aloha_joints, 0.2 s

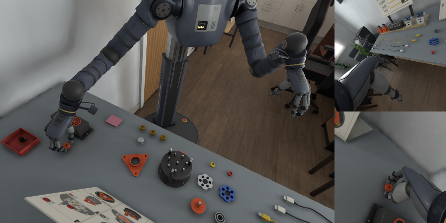R joints -13 38 37 86 26 -63 21, 366 -681 21, 0 0 -100, 65 -76 0, 20, tips 15 30 124, 24 64 125, 6 65 125, -10 40 65, -21 39 59. L joints 43 8 -24 107 10 -108 27, 579 116 241, 0 0 -100, -100 0 0, 96, tips 15 12 123, 21 -106 124, 4 -106 125, -13 -107 122, -28 -104 102. Torso joints 788. Base. Camera 875 -556 675, -62 35 -70, 38 92 13
[0.751, 0.143, -0.423, 1.859, 0.183, -1.893, 0.470, 1.00, 0.015, 0.012, 0.123, 0.021, -0.106, 0.124, 0.004, -0.106, 0.125, -0.013, -0.107, 0.122, -0.028, -0.104, 0.102, -0.228, 0.669, 0.650, 1.505, 0.459, -1.092, 0.361, 0.21, 0.015, 0.030, 0.124, 0.024, 0.064, 0.125, 0.006, 0.065, 0.125, -0.010, 0.040, 0.065, -0.021, 0.039, 0.059, 0.788, 0.000, 0.000, 0.000]

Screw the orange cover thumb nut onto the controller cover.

[0.751, 0.144, -0.422, 1.860, 0.183, -1.893, 0.470, 1.00, 0.015, 0.012, 0.123, 0.021, -0.106, 0.124, 0.004, -0.106, 0.125, -0.013, -0.107, 0.122, -0.028, -0.104, 0.102, -0.232, 0.678, 0.662, 1.527, 0.466, -1.117, 0.364, 0.04, 0.016, 0.042, 0.121, 0.023, 0.057, 0.124, 0.006, 0.061, 0.123, -0.010, 0.040, 0.063, -0.021, 0.040, 0.056, 0.788, 0.000, 0.000, 0.000]
